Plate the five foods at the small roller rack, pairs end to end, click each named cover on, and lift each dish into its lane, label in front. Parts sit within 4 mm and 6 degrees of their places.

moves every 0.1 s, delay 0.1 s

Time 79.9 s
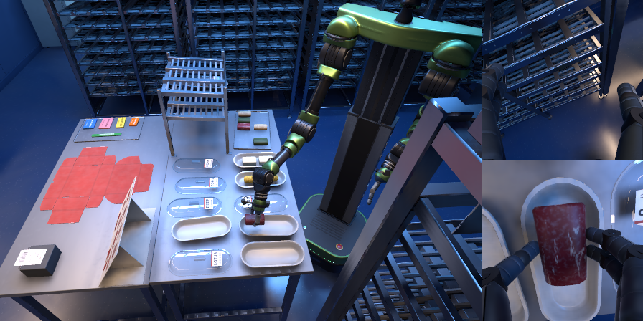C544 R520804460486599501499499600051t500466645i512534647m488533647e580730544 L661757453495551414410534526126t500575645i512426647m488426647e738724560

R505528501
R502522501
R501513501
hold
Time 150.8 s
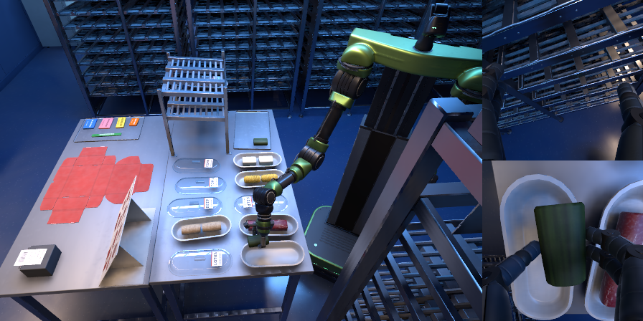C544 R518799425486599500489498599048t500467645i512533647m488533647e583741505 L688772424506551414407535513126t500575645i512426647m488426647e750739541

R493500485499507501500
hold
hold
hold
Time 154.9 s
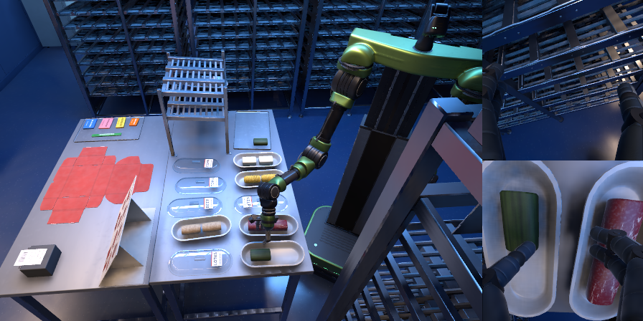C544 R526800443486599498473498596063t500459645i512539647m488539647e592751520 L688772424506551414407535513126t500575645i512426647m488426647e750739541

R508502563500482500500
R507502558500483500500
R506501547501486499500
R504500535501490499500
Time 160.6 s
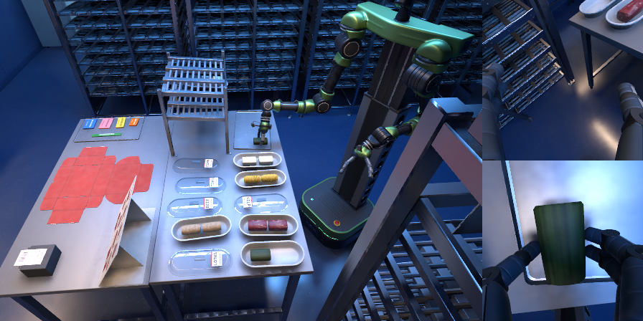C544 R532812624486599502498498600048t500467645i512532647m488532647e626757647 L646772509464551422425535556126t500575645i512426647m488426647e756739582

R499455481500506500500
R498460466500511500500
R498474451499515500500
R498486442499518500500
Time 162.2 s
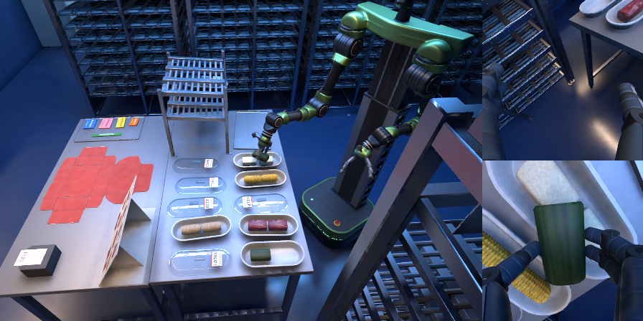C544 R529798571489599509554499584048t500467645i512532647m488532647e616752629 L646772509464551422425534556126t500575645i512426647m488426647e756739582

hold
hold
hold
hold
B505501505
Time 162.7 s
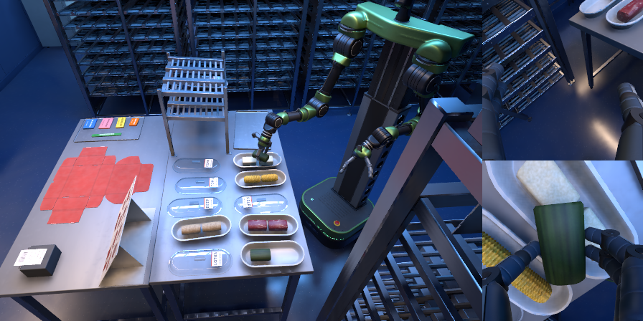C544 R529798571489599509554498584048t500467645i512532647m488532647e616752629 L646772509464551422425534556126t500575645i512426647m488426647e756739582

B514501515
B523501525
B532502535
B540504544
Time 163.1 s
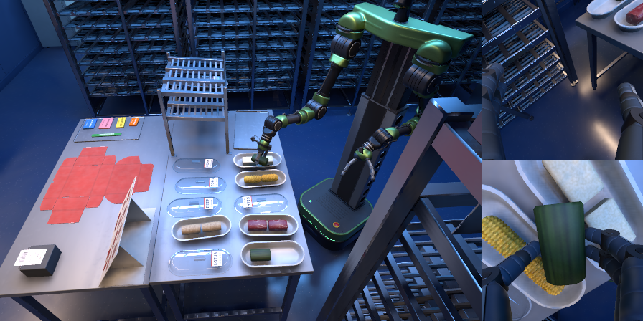C544 R525797551488599508546499589048t500467645i512532647m488532647e608752618 L647772499471550419420534550126t500575645i512426647m488426647e751739581

B547505551
B552505557
B557506562
B559507565
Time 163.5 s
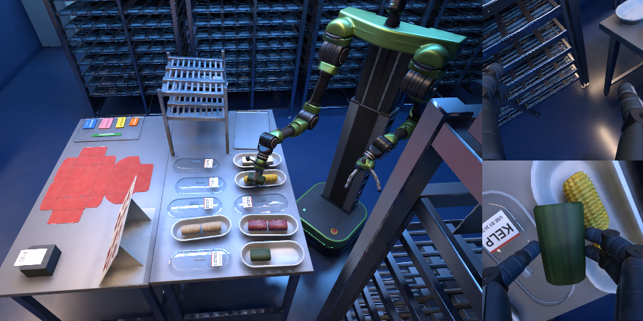C544 R521798507487599506530498595048t500467645i512532647m488532647e591752590 L649772477486550415413535535126t500575645i512426647m488426647e739739577

B560507566
B559506566
B557506564
B553506559
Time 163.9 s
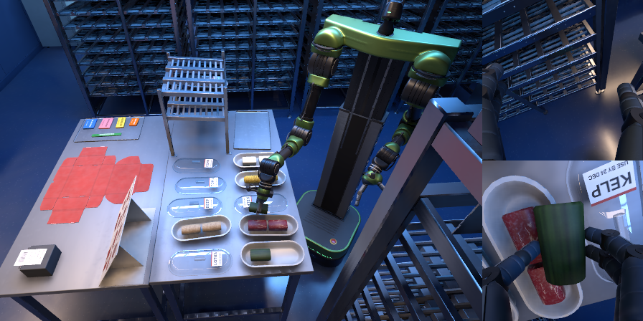C544 R525798458487599503511498599048t500467645i512532647m488532647e579752553 L657772455503551414408535517126t500575645i512426647m488426647e726739570

B548505553
B542504547
B535503539
B526502529
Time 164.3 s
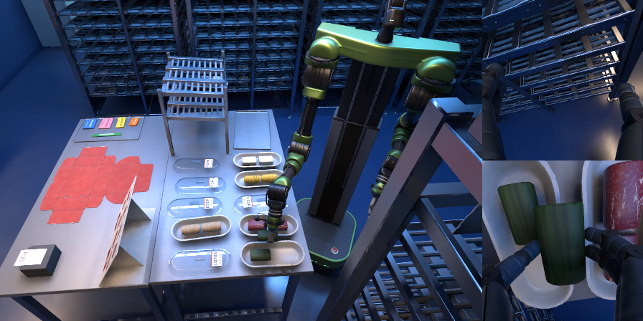C544 R535798427486599502498498600048t500467645i512532647m488532647e574752526 L666773440514551415406534505126t500575645i512426647m488426647e717739564

B516501518
B507500508
hold
hold
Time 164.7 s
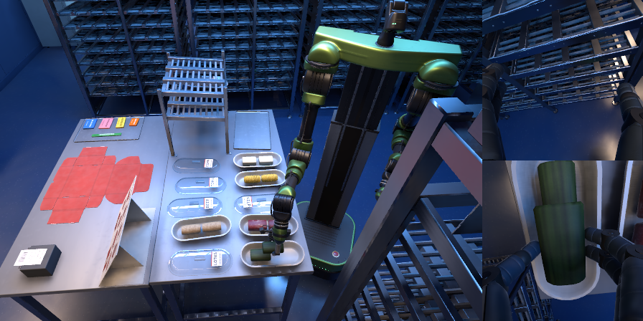C544 R537798422486599501495498600048t500467645i512532647m488532647e574752520 L667772439516551415406534503126t500575645i512426647m488426647e716739562

hold
hold
hold
hold
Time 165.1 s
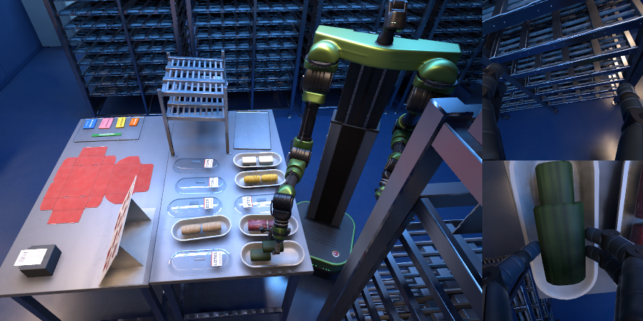C544 R536798422486599501495498600048t500467645i512532647m488532647e574752519 L667772438516551415406534503126t500575645i512426647m488426647e715739562

hold
hold
R501498502
hold
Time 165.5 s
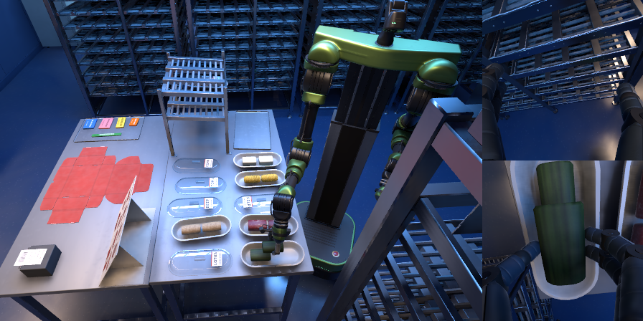C544 R536798422486599501495498600048t500467645i512532647m488532647e574752519 L667772439516551415406534503126t500575645i512426647m488426647e715739562

hold
R508502501
R516505501
R529510502500500501500
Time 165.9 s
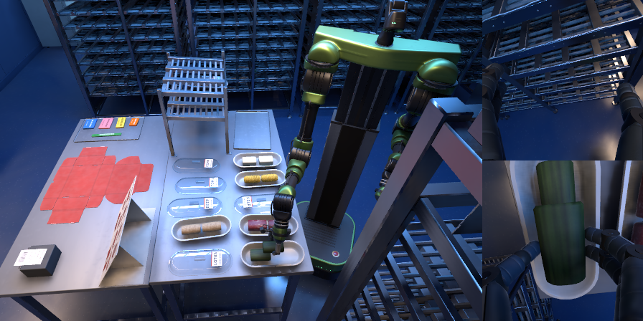C544 R539799422486599501495498600048t500467645i512532647m488532647e574752520 L667772438516551415406535503126t500575645i512426647m488426647e715739562

R536516501
R532525501500499501500
R522533501
R511532501
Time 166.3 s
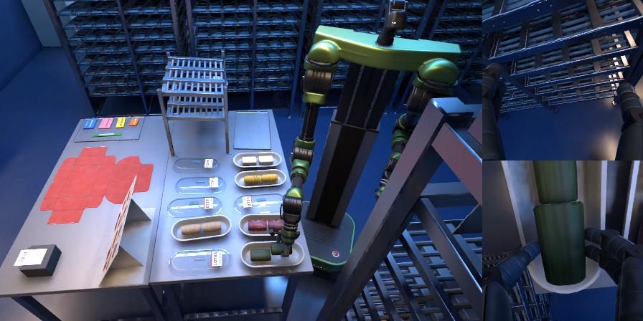C544 R548806422485599501495498600048t500467645i512532647m488532647e578754522 L667772439516551415406534503126t500575645i512426647m488426647e715739562

R504527501
R501517501
hold
hold
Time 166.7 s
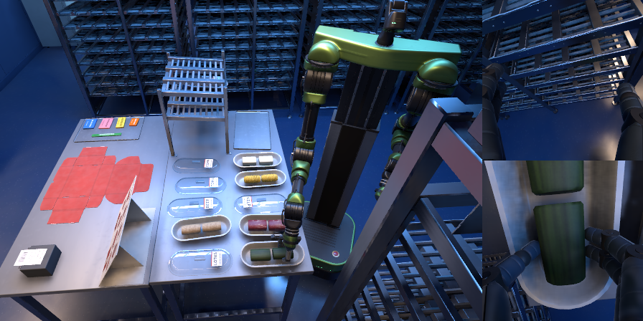C544 R549813422485599501495498600048t500467645i512532647m488532647e578754522 L667772439516551415406535503126t500575645i512426647m488426647e715739562

hold
hold
R501500501499500500500
R501501502
R501501502
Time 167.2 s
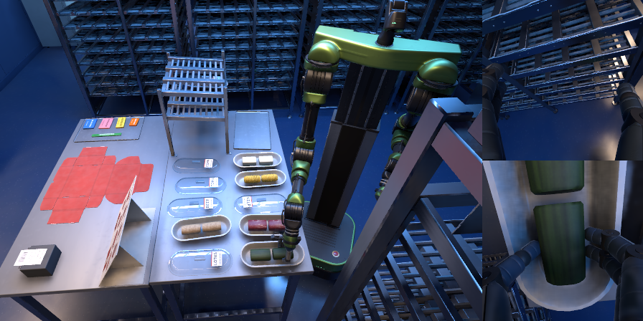C544 R549814422485599501495498600048t500467645i512532647m488532647e578754523 L667772439516551415406534503126t500575645i512426647m488426647e715739562

R500502502t500506499i500494499m500494499
R500501501500500501500t500502500i500498500m500498500
Rt500499500i500501500m500501500
Rt500498500i500502500m500502500
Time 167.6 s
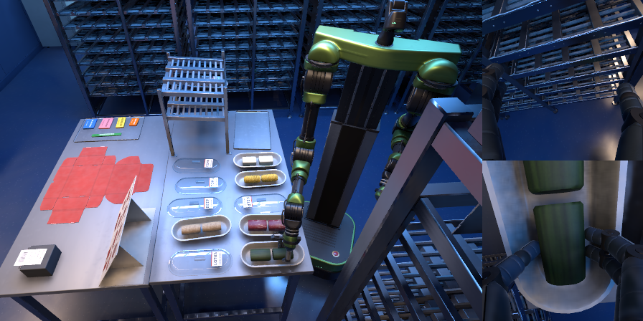C544 R549814422484599501495499600050t500466645i512533647m488533647e578754523 L667772439516551415406534503126t500575645i512426647m488426647e715739562

Rt500497500i500503500m500503500
Ri500503500m500503500
Rt500498500
Rm500502500
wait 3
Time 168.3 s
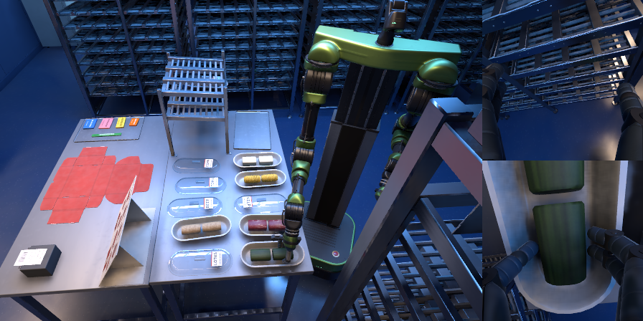C544 R549814422484599501495499600057t500462645i512536647m488537647e578754523 L667772439516551415406534503126t500575645i512426647m488426647e715739562

hold
hold
hold
R500499502
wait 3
R500490501
R499478501t500504500i500496500m500496500
R497462503499496501500t500503500i500497500m500497500
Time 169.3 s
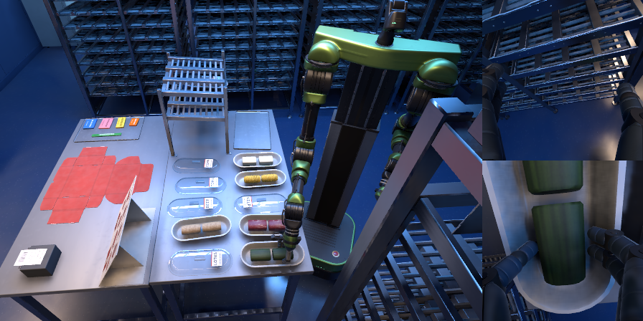C544 R549813422484599501495498600057t500462645i512536647m488537647e578754523 L667772439516551415406534503126t500575645i512426647m488426647e715739562

R492453507498489502500t500507499i500495499m500494499
R484459513497478506500t500501500i500499500m500498500
R474471519496467509500m500499500
R466484523496460511500
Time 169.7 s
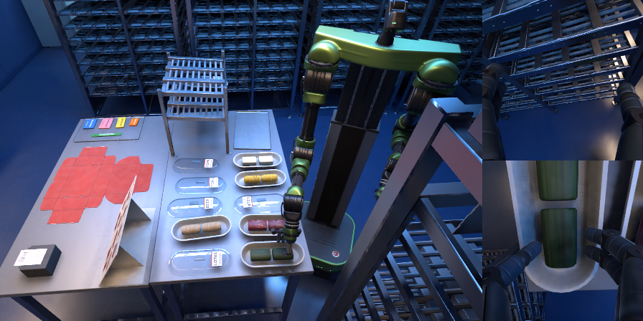C544 R546800425481598496480500598049t500467645i512533647m488532647e578755527 L667772439516551415406534503126t500575645i512426647m488426647e715739562

R459490525497457513500
R454493526498457514500
R450494526500457515500
R445494527502457516500
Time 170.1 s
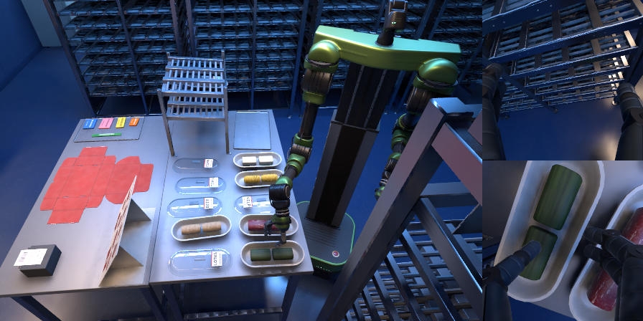C544 R530796434472594480433495574050t500466645i512534647m488533647e575756533 L667772439516551415406534503126t500575645i512426647m488426647e715739562

R442495528504458517500
R438496529507458518500
R436497530509460519500
R435497531511461519500
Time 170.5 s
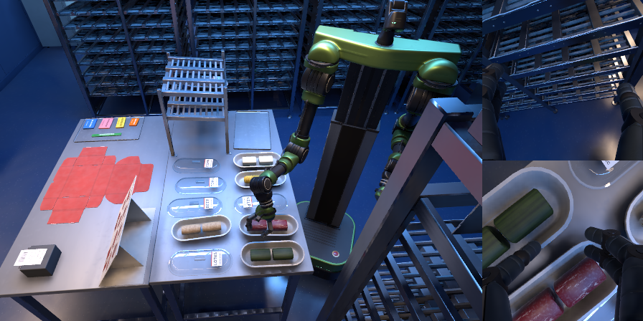C544 R513795441466590471411479541050t500466645i512534647m488533647e568755531 L667772439516551415406534503126t500575645i512426647m488426647e715739562

R436497532512463518500
R436498534513464517500
R437498536514466517500
R438499538516467516500
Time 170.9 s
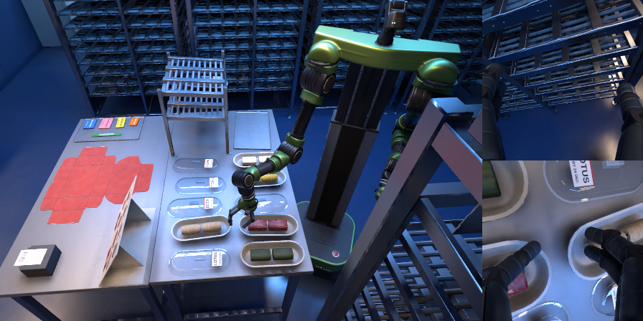C544 R489795453461586466410456493050t500466645i512534647m488533647e559751528 L667772439516551415406534503126t500575645i512426647m488426647e715739562

R440499541517467516500
R443500544519467515500
R447500549520467514500
R455501555522467513500
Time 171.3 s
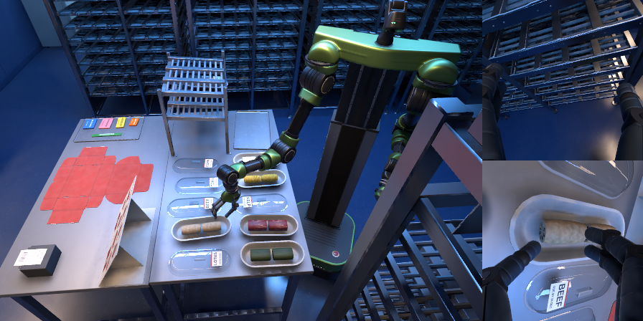C544 R472795465459585467426448457050t500466645i512534647m488533647e550748526 L667772439516551415406535503126t500575645i512426647m488426647e715739562

R464502561523467511500
R480503566523467508500
R496503569523469505500
R514503568522472502500
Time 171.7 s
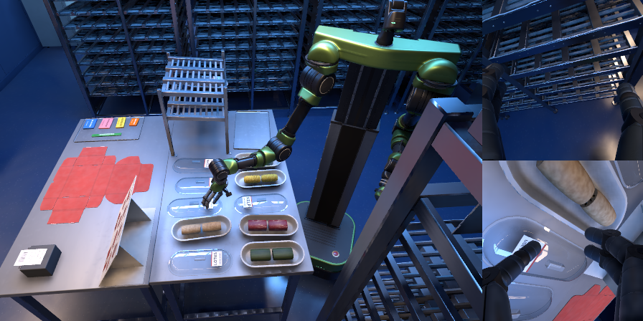C544 R461796488462589474458458420050t500466645i512534647m488533647e549749531 L667772439516551415406535503126t500575645i512426647m488426647e715739562

R528503564520475500500
R540503559517478498500
R547502554514481497500
R553502551512484496500
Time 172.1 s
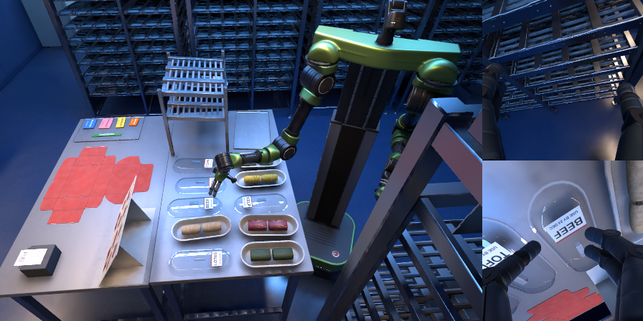C544 R472798508469594483481476405050t500466645i512534647m488533647e561755539 L667772439516551415406535503126t500575645i512426647m488426647e715739562

R556502547511486496500
R559502544510487495500
R561502541509488495500
R562502539508489495500
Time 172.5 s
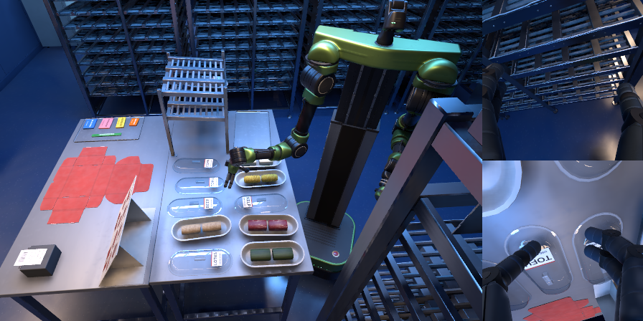C544 R488798521476596489493487401050t500466645i512534647m488533647e579758548 L667772439516551415406535503126t500575645i512426647m488426647e715739562

R563502537507490495500
R562501535506491495500
R559501532505492495500
R548501526504493496500
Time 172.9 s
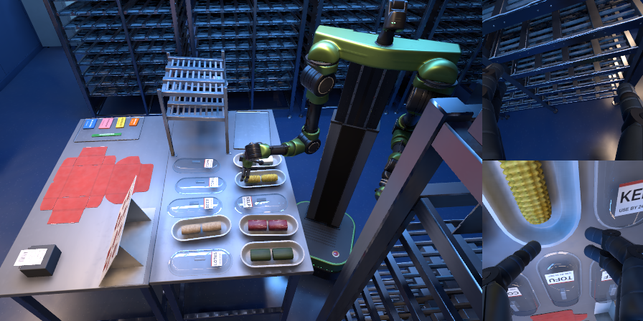C544 R511799534483598494505495400050t500466645i512534647m488533647e598758558 L667772439516551415406535503126t500575645i512426647m488426647e715739562

R536501519503495497500
R521501511
hold
R503500502
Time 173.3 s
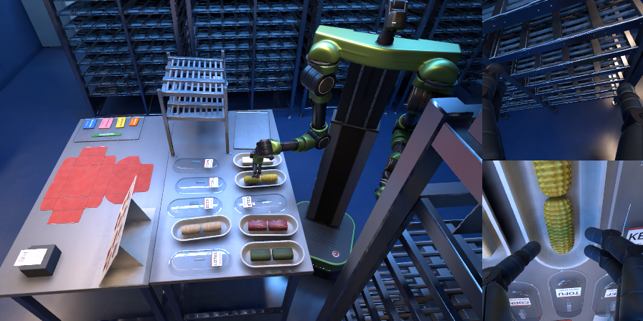C544 R520799539485599495509497400050t500466645i512534647m488533647e606756562 L667772439516551415406534503126t500575645i512426647m488426647e715739562

hold
hold
hold
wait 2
R500500499
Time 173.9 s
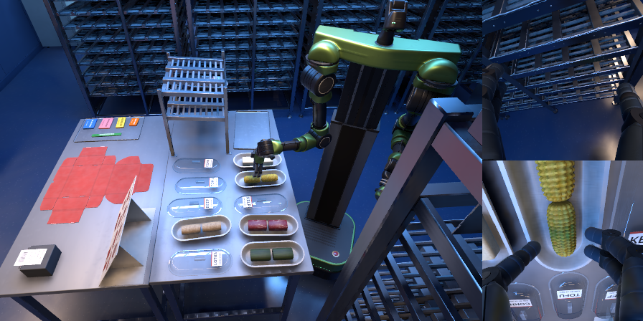C544 R520799539485599496509497400050t500466645i512534647m488533647e606756562 L667772439516551415406534503126t500575645i512426647m488426647e715739562

hold
hold
hold
R496507499501499500500
R491516499
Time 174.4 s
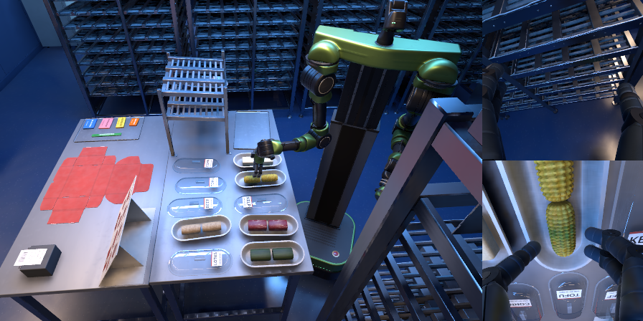C544 R520800539485599496510497401050t500466645i512534647m488533647e606756562 L667772439516551415406534503126t500575645i512426647m488426647e715739562

R489528499
R490535499
R493534499
R496528499
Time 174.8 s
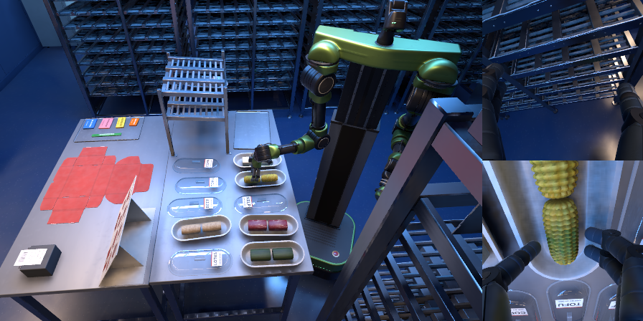C544 R517810538486599497510498401050t500466645i512534647m488533647e604757561 L667772439516551415406534503126t500575645i512426647m488426647e715739562

R499518500
hold
hold
Rt500504500i500495500m500495500
